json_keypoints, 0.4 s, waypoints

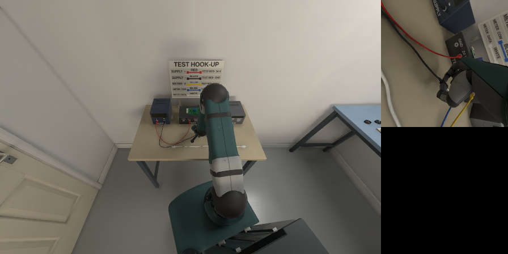R 574 -117 21, 4 -28 -96, 99 14 0, 0, tips 17 35 106, 19 56 108, 7 44 65. Base. Head -20 50. Camera 13 146 840, 61 -22 -76, -34 -94 0
{"arm": {"points": [568.6, -82.6, 136.1, 563.6, -118.2, 21.1, 583.7, -115.3, 21.2], "thumb": [17.4, 34.6, 106.5], "index": [19.2, 55.9, 108.2], "middle": [6.8, 43.8, 65.0]}, "base": [0.0, 0.0, 0.000], "head": [-0.348, 0.866]}

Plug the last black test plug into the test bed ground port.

{"arm": {"points": [598.9, -46.3, 184.7, 588.2, -97.4, 76.2, 606.7, -89.5, 72.6], "thumb": [19.4, 50.2, 97.9], "index": [21.5, 41.2, 98.5], "middle": [6.8, 44.8, 62.4]}, "base": [0.4, 0.0, -0.001]}
